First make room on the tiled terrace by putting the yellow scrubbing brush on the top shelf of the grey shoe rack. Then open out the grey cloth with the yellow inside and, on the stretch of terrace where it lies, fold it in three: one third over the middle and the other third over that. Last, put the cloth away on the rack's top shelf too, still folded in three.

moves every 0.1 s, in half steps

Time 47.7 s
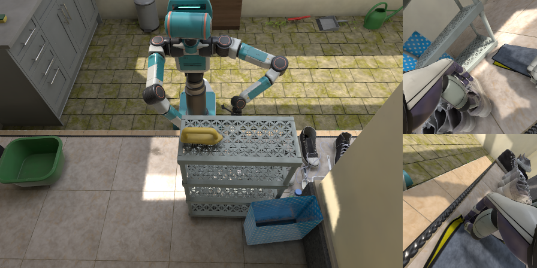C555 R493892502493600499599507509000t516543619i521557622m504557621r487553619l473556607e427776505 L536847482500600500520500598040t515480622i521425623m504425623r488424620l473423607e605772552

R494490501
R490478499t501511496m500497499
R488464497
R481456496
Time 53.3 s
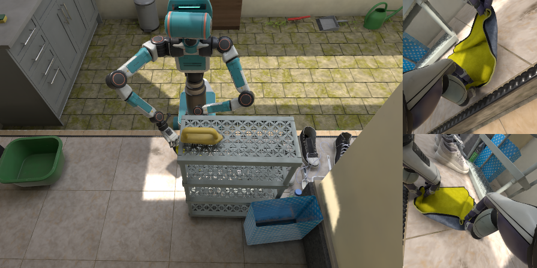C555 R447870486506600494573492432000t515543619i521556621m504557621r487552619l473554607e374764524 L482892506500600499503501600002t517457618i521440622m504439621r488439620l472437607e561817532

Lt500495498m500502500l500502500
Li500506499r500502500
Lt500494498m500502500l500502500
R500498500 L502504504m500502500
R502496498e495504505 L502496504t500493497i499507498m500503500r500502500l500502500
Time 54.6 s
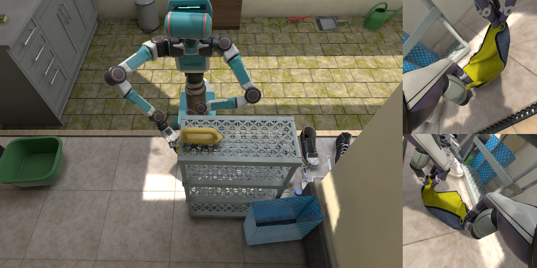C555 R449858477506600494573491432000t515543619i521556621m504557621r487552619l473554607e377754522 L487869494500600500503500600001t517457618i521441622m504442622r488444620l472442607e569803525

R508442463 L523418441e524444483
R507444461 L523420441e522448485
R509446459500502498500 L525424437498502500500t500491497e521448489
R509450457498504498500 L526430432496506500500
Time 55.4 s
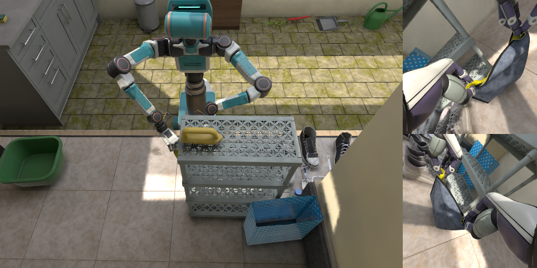C555 R453837457509599490569486429000t515543619i521556621m504557621r487552619l473554607e387738519 L499839463499600492512508599000t517456619i521440622m504442622r488445620l472444607e579783523

R510466448493508495500 L533450422486514502500e516466502
R508468453493508495500 L530454426486514502500e513474505
R507474461495506495500 L525460439488512501500e508480503
R507482473496504496500 L517472460492508501500
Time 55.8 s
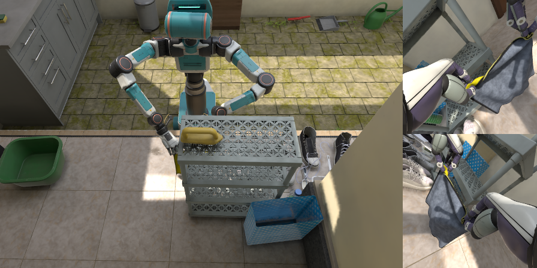C555 R455830447513598486564481425000t515543619i521556621m504557621r487552619l473554607e390737518 L505829447496599483522517596000t517455618i521440622m504442622r488445620l472444607e582777524

R502490486 L509486477494504501500
R499494494498502498500 L505494491
hold
hold
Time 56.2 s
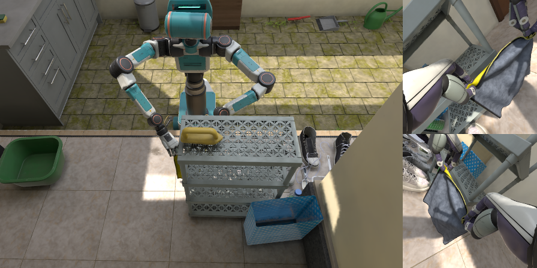C555 R456829445514598484562479425000t515543619i521556621m504557621r487552619l473554607e390737517 L507827444496598481524520595000t517455618i521440622m504442622r488445620l472444607e583776524

hold
hold
hold
hold
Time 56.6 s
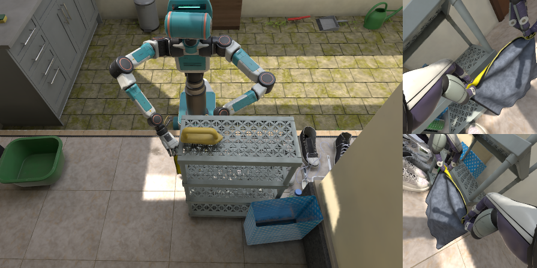C555 R456829445514598484562479425000t515543619i521556621m504557621r487552619l473554607e390738517 L507827444496598481524520595000t517455618i521440622m504442622r488445620l472444607e583776524

hold
R500500502 L498500500
R500512504 L498512502
R501526506 L500526504
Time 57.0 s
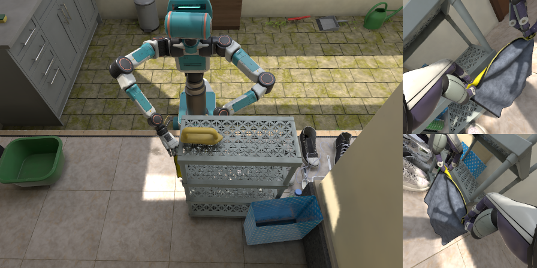C555 R456830445514598484562479425000t515543619i521556621m504557621r487552619l473554607e390739517 L506828444496598481524520595000t517455618i521440622m504442622r488445620l472444607e582777524

R502548514 L499548512
R501564526500500502500 L499564522498502502500
R501574542 L501574540e508536519
R503574556502500502500 L503576558500500500500e513534525
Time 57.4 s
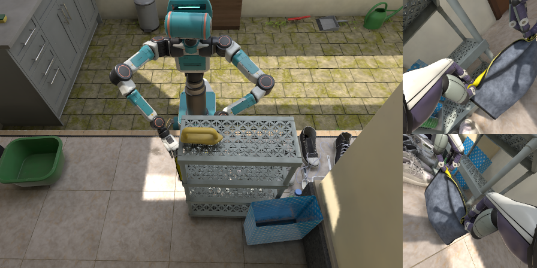C555 R456843450513598484563480425000t515543619i521556621m504557621r487552619l473554607e385750517 L507842449495598480524520595000t517455618i521440622m504442622r488445620l472444607e583784526

R502572568 L500574570502500500500
R503570572 L503574576504500500500
R503572574502500502500 L503574578
R503570574 L501572578504500500500
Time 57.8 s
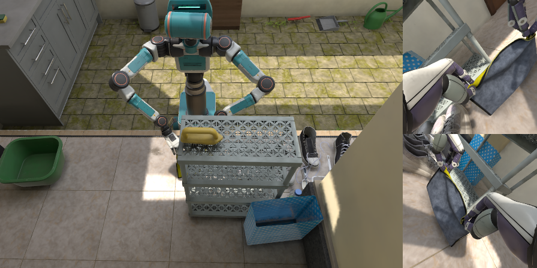C555 R457859466511598486563482424000t515543619i521556621m504557621r487552619l473554607e379766521 L507858465495598482524518595000t517455618i521440622m504442622r488445620l472444607e586793534

R504566572504498502500 L503568576506500499500e509530529
R503564572504500504500 L503564576506500497500e507528527
R503560572505500505500 L503562574506500497500e505528528
R503558572505500505500 L503562574506500499500e503528528
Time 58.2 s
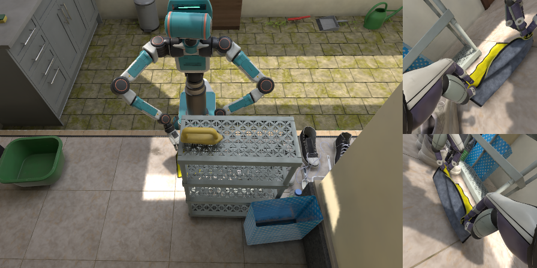C555 R457873482509599489563486424000t515543619i521556621m504557621r487552619l473554607e376778524 L508873482496599486524514596000t517455619i521440622m504442622r488445620l472444607e588799540

R502554566506500503500 L502558570508500499500
R503550562506500503500 L502554564508500497500
R502542550507500505500 L500544552508500497500
R503534542507500505500 L501536542508500499500
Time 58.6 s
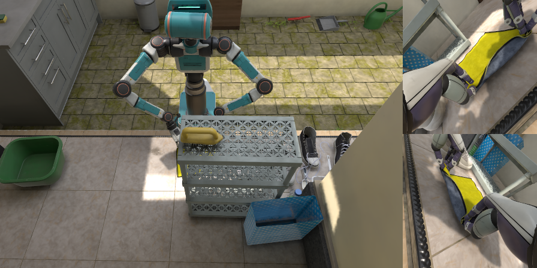C555 R458885495506600494564491423000t515543619i521556621m504557621r487552619l473554607e376787527 L508884496498600492524509597000t517456619i521440622m504442622r488445620l472444607e588805545

R503524528505500505500e505520505 L501524528506500499500
R502514518e501518508 L500514516504500500500
R499506508502500502500e498508504 L501506508
Re498502500 L500502504
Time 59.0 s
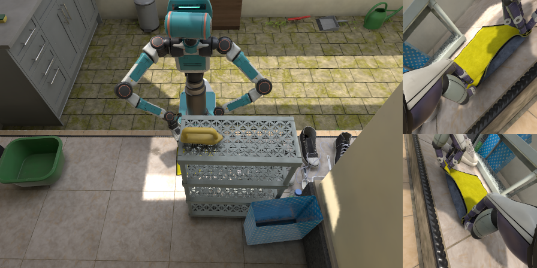C555 R458888499503600496564495423000t515543619i521556621m504557621r487552619l473554607e377790528 L508888500498600495524505597000t517456619i521440622m504442622r488445620l472444607e588807547

R500500500
hold
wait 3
Rt502508497i500493498m500499500r500502501l499502500 Lt500495497i500508498m500501499r500498500l500498500
Rt501496500i500504500m500508501r499511501l498510501 Lt499507501i500499500m500493501r499490501l499490501
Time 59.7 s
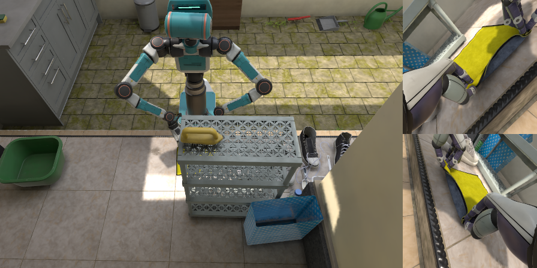C555 R458889499503600497564495423000t515543619i521556621m504557621r487553619l472555607e377790528 L508888500498600495524505597000t517456619i521440622m504442622r488445620l472443607e588807547

Rt500481502i500517501m500513501r500521501l499516501 Lt498521503i500488501m500484501r500485500l500482500
Rt500476503i500521502m500517501r500524500l500518500 Lt498524504i500484501m500484501r500483500l500484500
R500498500i500516501m500513501r501514499 Lt499519502i500486500m500488500r501490499
Ri500506500l501509499 Lr500492499l501493499
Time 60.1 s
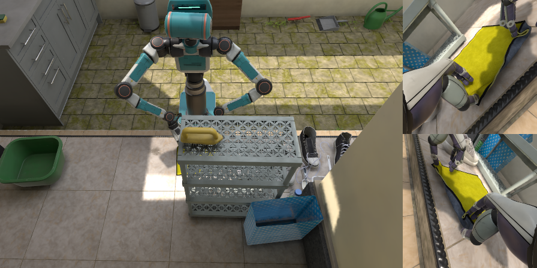C555 R458888499503600497564495423038t515522622i521576623m504574623r487577620l472574608e377790528 L508888500498600495524505597038t515478622i521426623m504425623r488427620l472425608e588807547

Rt500497500m500503500 Li500498500l501496499
Lt500501500
hold
hold
